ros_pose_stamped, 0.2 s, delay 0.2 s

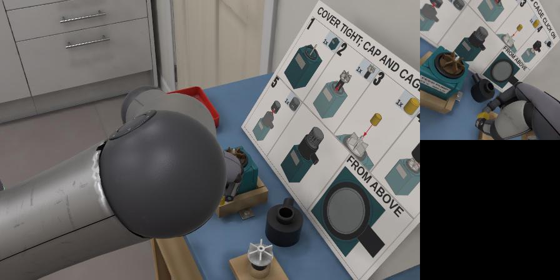R 427 -45 94, 0 0 -100, 92 -39 0, 2, tips 13 29 104, 13 50 105, 5 38 53, -8 36 47. Base. Camera 218 -509 649, 29 70 -65, 92 -38 0
pose: {position: {x: 0.4265, y: -0.0450, z: 0.0936}, orientation: {x: 0.834, y: 0.552, z: 0.001, w: 0.000}}
gripper: {position: 0.0023}
thumb: {thumb_x: 0.0128, thumb_y: 0.0290, thumb_z: 0.1040}
index: {index_x: 0.0134, index_y: 0.0499, index_z: 0.1051}
middle: {middle_x: 0.0054, middle_y: 0.0379, middle_z: 0.0525}
ring: {ring_x: -0.0083, ring_y: 0.0358, ring_z: 0.0467}
base: {forward: 0.0000, left: 0.0000, turn_left: 0.000}

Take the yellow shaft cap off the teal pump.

pose: {position: {x: 0.4270, y: -0.0453, z: 0.0227}, orientation: {x: 0.834, y: 0.552, z: -0.001, w: 0.000}}
gripper: {position: 0.0006}
thumb: {thumb_x: 0.0138, thumb_y: 0.0399, thumb_z: 0.1002}
index: {index_x: 0.0151, index_y: 0.0387, index_z: 0.1012}
middle: {middle_x: 0.0053, middle_y: 0.0379, middle_z: 0.0524}
ring: {ring_x: -0.0083, ring_y: 0.0358, ring_z: 0.0466}
base: {forward: 0.0001, left: -0.0001, turn_left: 0.000}
